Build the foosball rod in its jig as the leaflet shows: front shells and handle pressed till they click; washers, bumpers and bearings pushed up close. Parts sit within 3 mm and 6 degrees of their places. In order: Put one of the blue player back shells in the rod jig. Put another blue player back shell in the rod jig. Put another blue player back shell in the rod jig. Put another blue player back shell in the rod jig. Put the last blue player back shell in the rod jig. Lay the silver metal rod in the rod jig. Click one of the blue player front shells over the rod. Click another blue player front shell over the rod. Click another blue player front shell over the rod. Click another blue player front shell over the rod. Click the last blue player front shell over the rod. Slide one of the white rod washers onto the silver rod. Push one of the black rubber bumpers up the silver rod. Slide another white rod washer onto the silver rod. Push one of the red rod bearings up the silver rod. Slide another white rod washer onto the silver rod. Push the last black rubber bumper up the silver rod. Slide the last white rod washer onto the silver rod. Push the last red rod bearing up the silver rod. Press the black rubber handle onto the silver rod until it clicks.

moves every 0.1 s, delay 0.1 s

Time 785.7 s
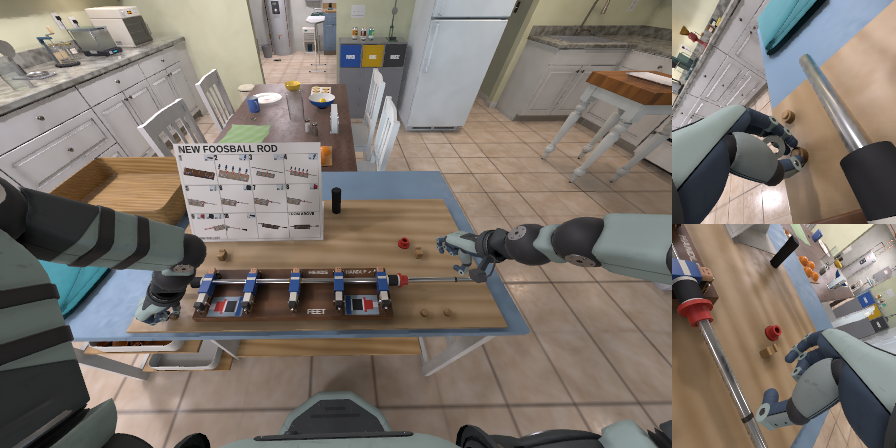C548 R572622324500600500464500593024t514514591i514565592m505536562r492534555e604528252 L398642300501600500596499526004t513468602i519451604m505450603r491466551e412536278

L486487492507506483500t500501500m500501500
L482491491509509476500t499507503i501496502m500498502r500500506
L483497493509509476500t499504502i501498501m500499501e455506433
L485500497508508480500t500498500i500501499m500501500r500500504e472508450
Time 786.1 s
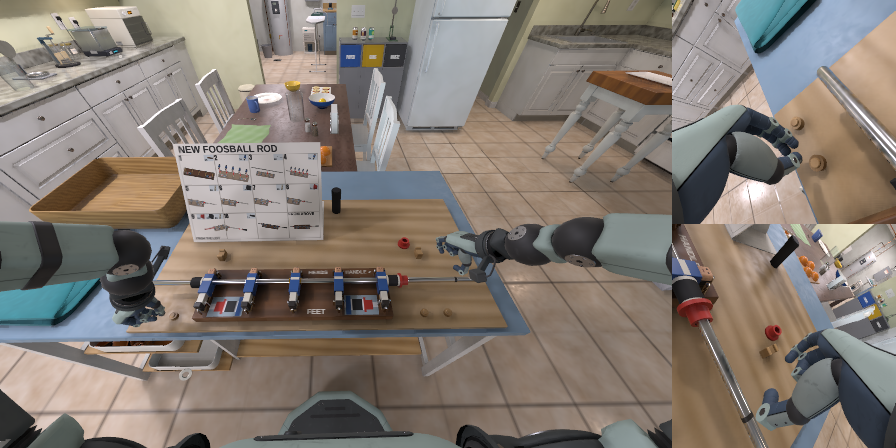C548 R572623324500600500464500593024t514514591i514565592m505536562r492534555e604528252 L393638297523597508595476518005t513469603i519451605m505451604r491466550e396534258

L487500500507507482500t500501501i500499500m500499501r500500502e493496470
L488500501508507481500t500501500i500499500m500499500e507486485
L482499504511509475500e504492492
L476499509513511468500e489512497
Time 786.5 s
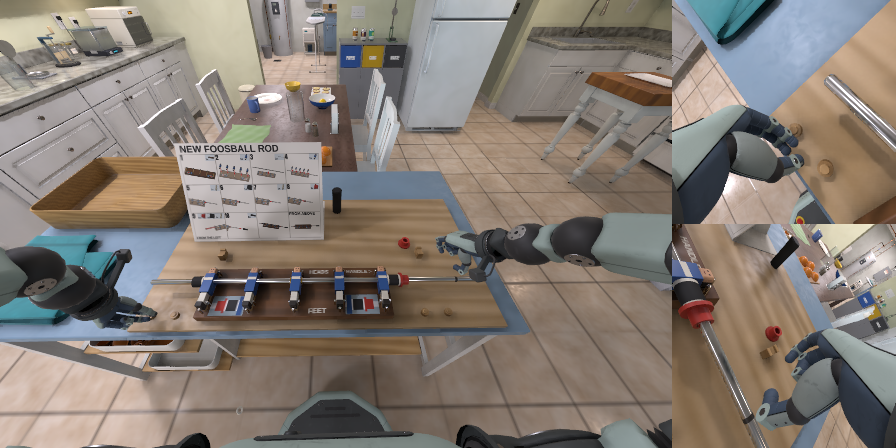C548 R572622325500600500464500593024t514514591i514565592m505536562r492534555e604528253 L388638298555582515583444501010t513472604i520449605m505449605r492466555e391532243

L472500515515513465500e477534505
L473502518515513466500e472550510
L480502516511511474500
L488501512507507482500
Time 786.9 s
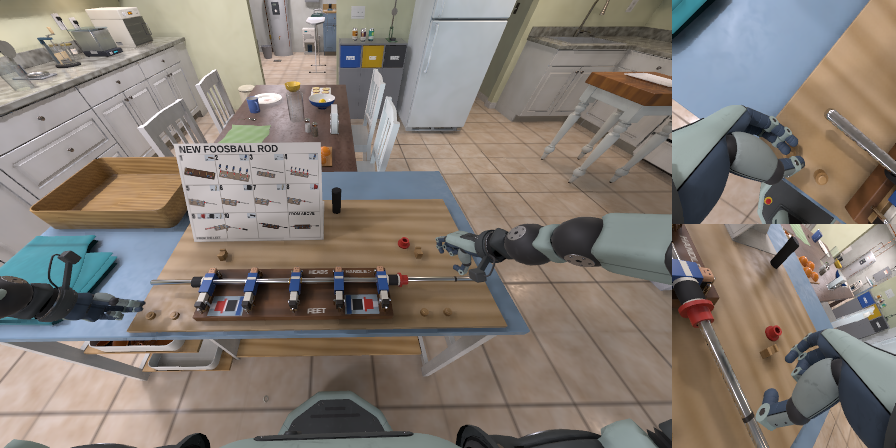C548 R572622325500600500464500593024t514514591i514565592m505536562r492534555e604528253 L378637304589543514546415474011t513472604i520449605m505449605r492466556e382549246

L493499512506505487500
L494499511505504488500
L494500512505504488500
L494501511505504488500
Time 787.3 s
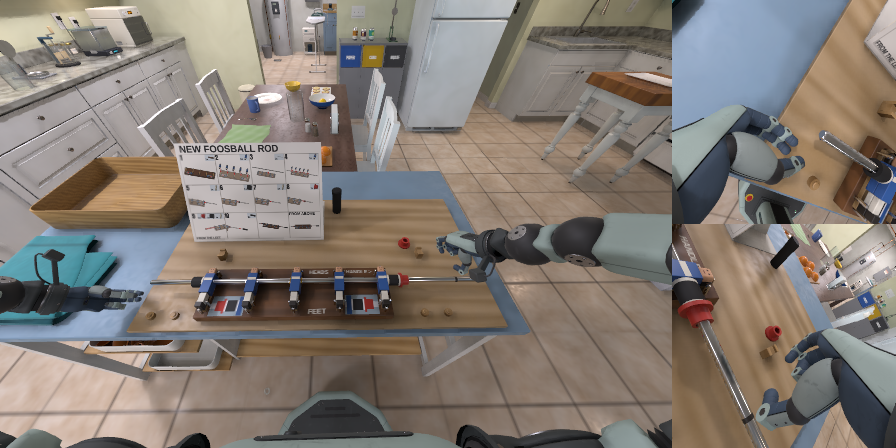C548 R572622325500600500464500593024t514514591i514565592m505536562r492534555e604528253 L375636309596526509528410465011t513472604i520449605m505449605r492466556e378561247

L496501510504504490500
L498500509504503492500
L500499509503503492500
L500499509503503492500
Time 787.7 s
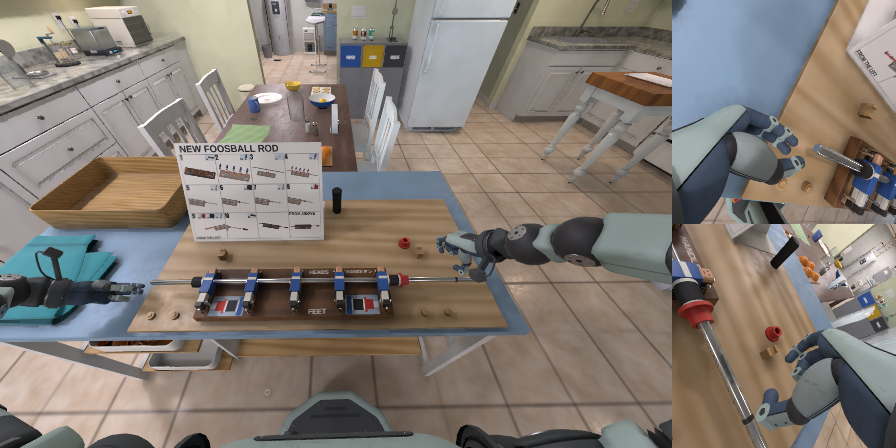C548 R572622324500600500464500593024t514514591i514565592m505536562r492534555e604528253 L373636313599511504512410459011t513472604i520449605m505449605r492466556e377576251

L501500507503502493500
L504500505503501495500
L505499503502501497500
hold
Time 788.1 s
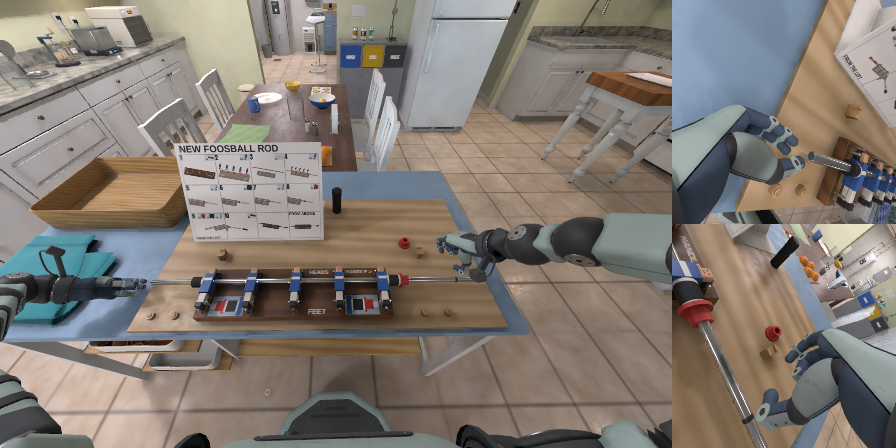C548 R572622324500600500464500593024t514514591i514565592m505536562r492534555e604528253 L373636317600500501501411455011t513472604i520449605m505449605r492466556e380586256

hold
hold
hold
L502499499
L503498499
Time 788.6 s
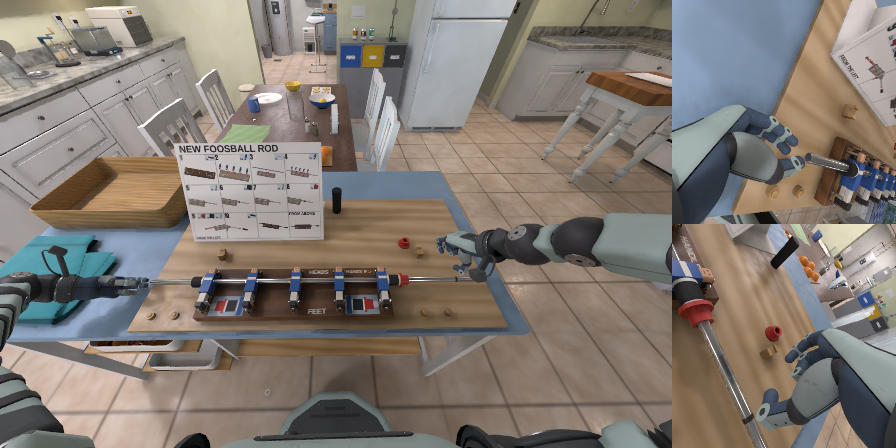C548 R572622324500600500464500593024t514514591i514565592m505536562r492534555e604528253 L373636317600500501500411454011t513472604i520449605m505449605r492466556e379586257

hold
hold
R502499498
R507499493500498500500 L500497500
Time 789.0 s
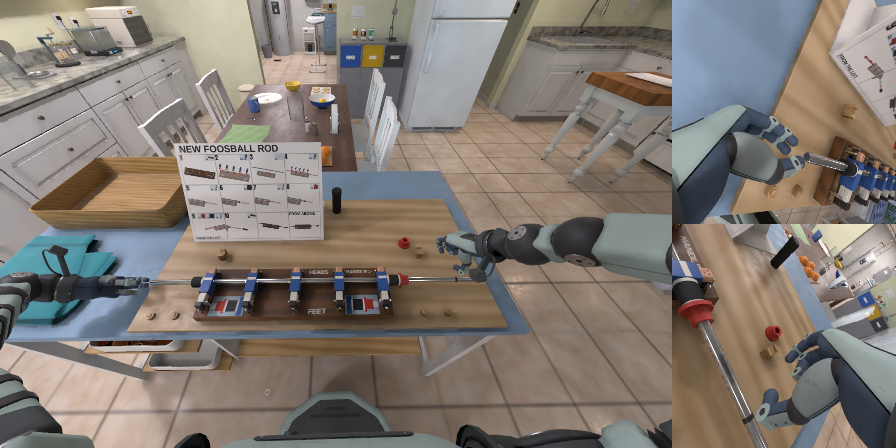C548 R572622324500600500464500593024t514514591i514565592m505536562r492534555e604528252 L374636317600500501500411454011t513472604i520449605m505449605r492466556e379585256

R512500486500495500500e504499489 L499494501501501502500t500503500i500498500m500498500
R518501480500493500500e485483493 L504490505504504505500t500506500i500494500m500494500
R523501476500492500500e471474499 L510489510508507508500t500509500i500491500m500491500
R522499476500492501500e475480501 L516490514510510510500t500511500i500489500m500489500
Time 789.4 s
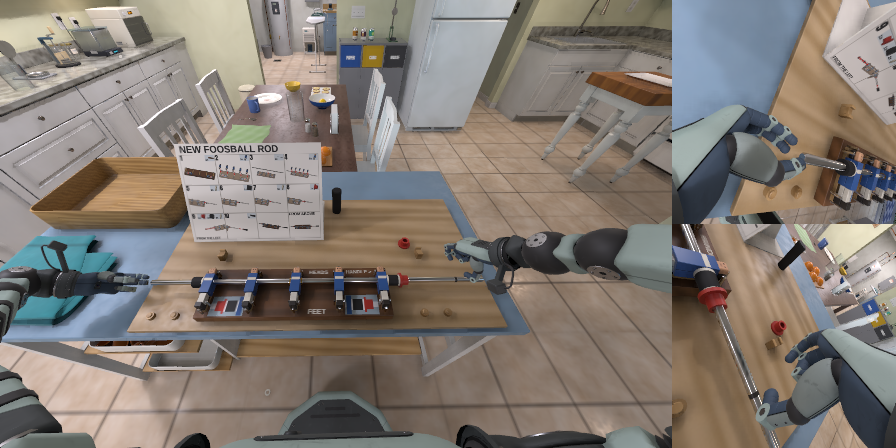C548 R579623317501600500456501590024t514514591i514565592m505536562r492534555e599523249 L375633319600507496503414449020t513477604i520444605m505444605r492466556e379582258

R518499481500493501500e486490501 L525489518514515515500t500509500
R515500486500495500500e493495501 L534487520518518519500i500495500m500495500
R510501491500497500500e497499501 L540486517519519520500
L540487512519519521500
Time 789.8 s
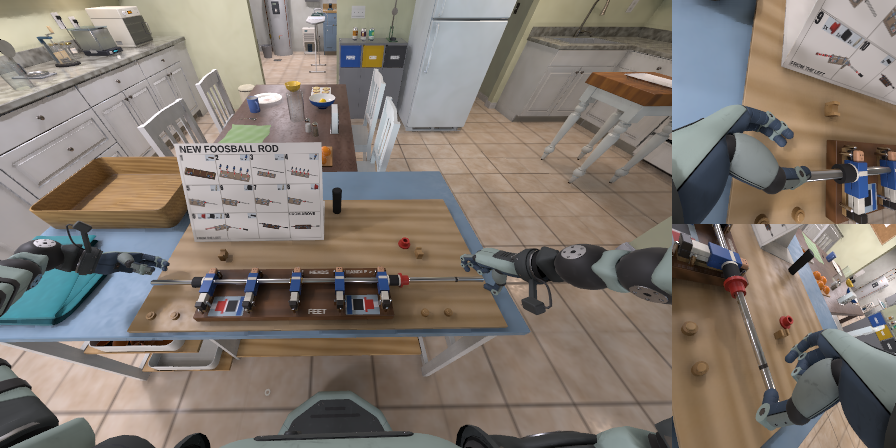C548 R585623311500600500449500586024t514514591i514565592m505536562r492534555e595520249 L388630327591534477508430429037t512486604i520436605m506436605r492466556e383567262

L542487509521521522500
L545487506523522524500
L548487501523523525500
L549487495523523525500
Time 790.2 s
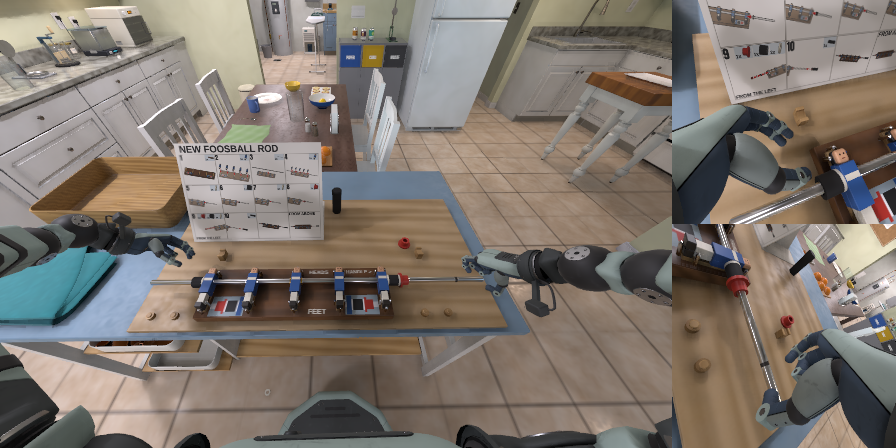C548 R585622311500600500449500586024t514514591i514565592m505536562r492534555e595520249 L403626330568566468503455411038t512486604i520436605m506436605r492466556e393548267

L549488489524524525500
L549488485524524525500e564454501
L548489480523523524500
L545491477521521523500
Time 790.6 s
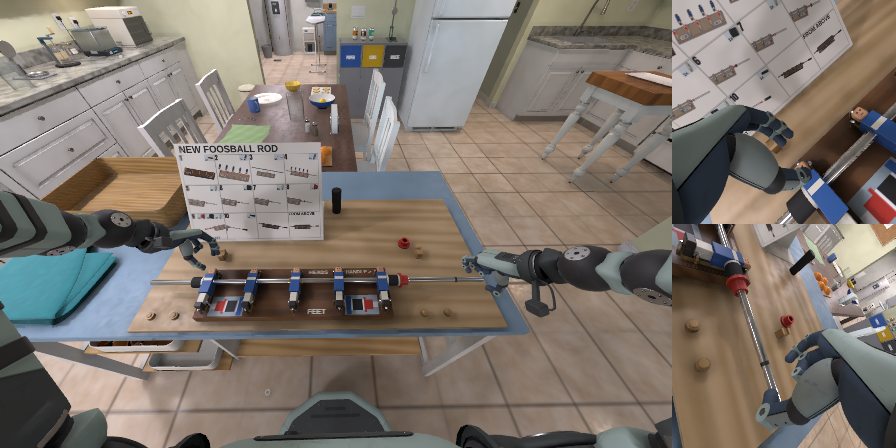C548 R585623311500600500449500586024t514514591i514565592m505536562r492534555e595520249 L423622326528594480480485403038t512486604i520436605m506436605r492466556e417525270

L536493478517517519500
L524495482511512513500
L512498489506507507500
L504500495
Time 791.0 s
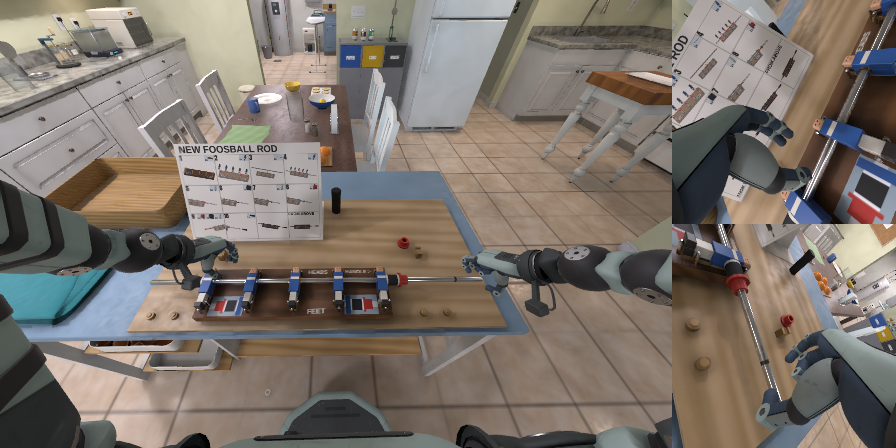C548 R585623311500600500449500586024t514514591i514565592m505536562r492534555e594520249 L435619319500600500461500408038t512486604i520436605m506436605r492466556e437514264

L500500498500501500500
hold
hold
hold
hold
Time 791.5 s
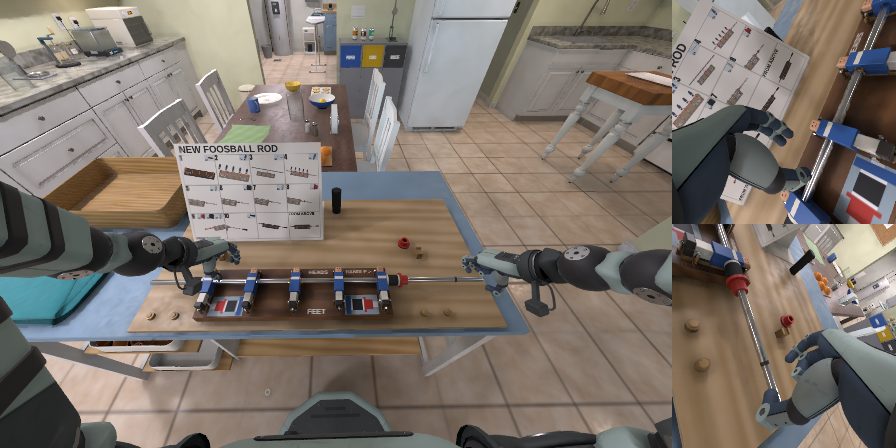C548 R585623311500600500449500586024t514514591i514565592m505536562r492534555e595520249 L436620318500600500460500408038t512486604i520436605m506436605r492466556e437514263

L498500500
hold
L499500499
hold
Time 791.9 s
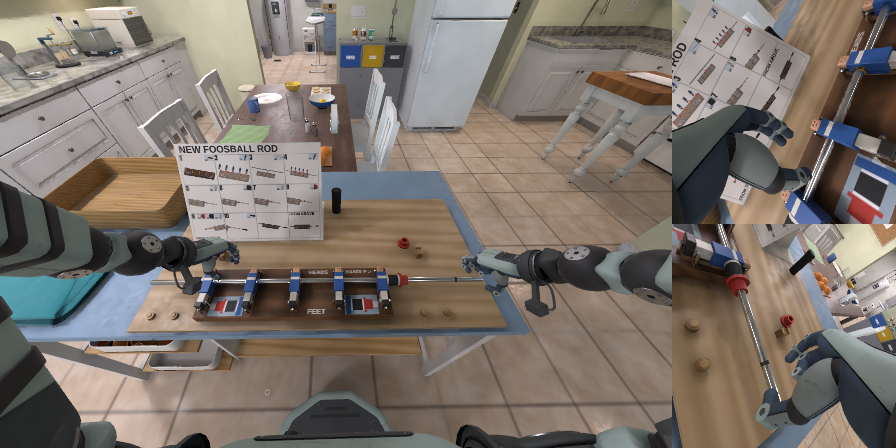C548 R585623311500600500449500586024t514514591i514565592m505536562r492534555e595520249 L435620318500600499460499408038t512486604i520436605m506436605r492466556e437514263

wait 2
B494503500
B485509500
B474515500
B464521500
